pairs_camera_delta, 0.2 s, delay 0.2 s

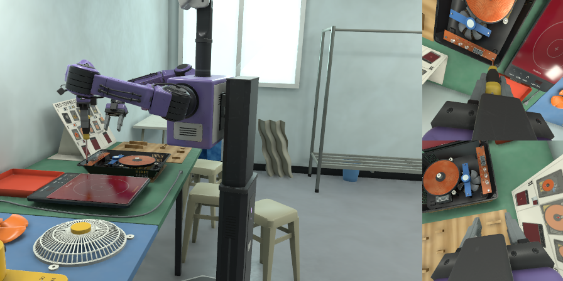R -480 -62 1875, -10 92 -38, -99 -6 10, 54. L -506 -67 1555, -4 98 21, 15 22 -96, 29. Base. Camera 510, 4 -97 -22

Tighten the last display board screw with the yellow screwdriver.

R: position x=+0 y=+0 z=+0 | L: position x=+1 y=+2 z=+1 rotation rx=-2.4 ry=+59.2 rz=+13.3 grip=-29 | base forward=+0 left=+0 turn_left=+0.0
